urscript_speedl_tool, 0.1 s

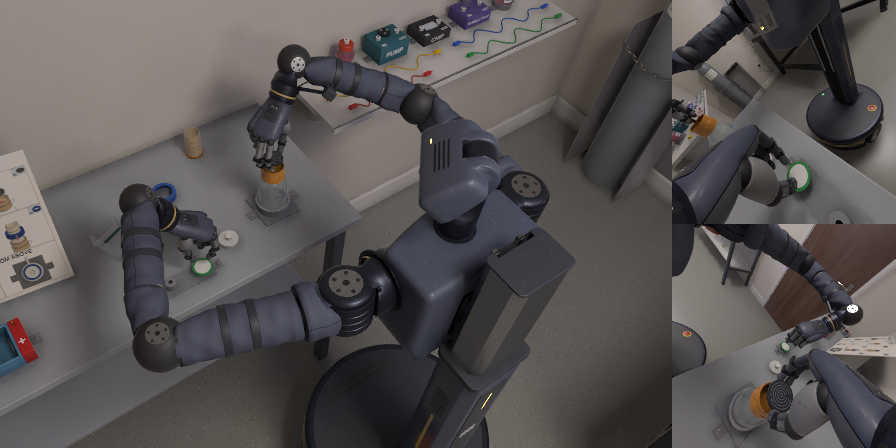R -57 1088 1043, 0 100 0, -49 0 -87, 42, tips 15 18 124, 23 74 126, 6 75 126, -10 41 58, -21 41 53. L -204 1201 835, 0 100 0, -96 0 -27, 9, tips 15 -29 125, 15 -64 125, 7 -43 74, -10 -40 66, -21 -39 60. Base. Camera 2063, 6 78 62, 100 -8 0

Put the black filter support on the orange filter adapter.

speedl(in_tool([-0.005, 0.007, 0.043, 0.00, 0.00, 0.00]), a=5) # right
rq_move(183) # right
set_thumb([0.000, 0.000, 0.000]) # right
set_index([0.000, 0.000, 0.000]) # right
set_middle([0.000, 0.000, 0.000]) # right
set_ring([0.000, 0.000, 0.000]) # right
set_little([0.000, 0.000, 0.000]) # right
speedl(in_tool([0.000, 0.000, 0.000, 0.00, 0.00, 0.00]), a=5) # left
rq_move(229) # left
set_thumb([0.000, 0.000, 0.000]) # left
set_index([0.000, 0.000, 0.000]) # left
set_middle([0.000, 0.000, 0.000]) # left
set_ring([0.000, 0.000, 0.000]) # left
set_little([0.000, 0.000, 0.000]) # left
set_base([0.000, 0.000, 0.00])
